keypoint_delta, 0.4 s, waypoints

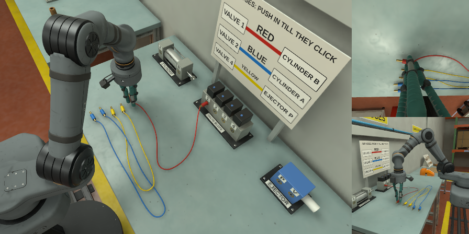R -150 756 593, 0 100 0, 99 0 -13, 17. Base. Camera 787, 3 83 56, 100 -3 0

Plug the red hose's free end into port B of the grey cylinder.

R500480500508500500492500502 B500500500
